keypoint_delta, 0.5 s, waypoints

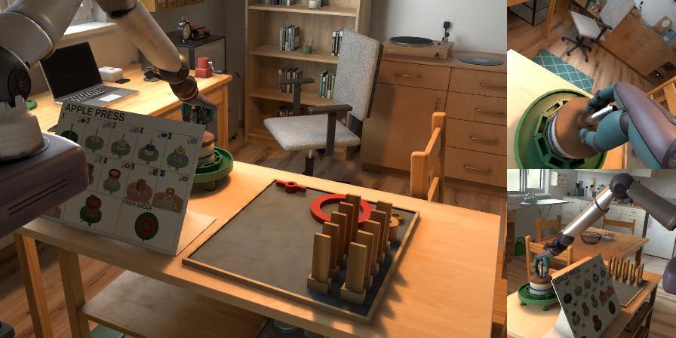R -162 502 1364, -6 100 4, 49 0 87, 26, tips 15 25 124, 24 65 125, 6 67 125, -10 43 56, -22 42 51. Base. Camera 651, 0 41 91, 100 -1 0

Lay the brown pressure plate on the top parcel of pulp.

R500500499496500496504499508t500495500i500505500m500505500r500500500l500500500 B499500500
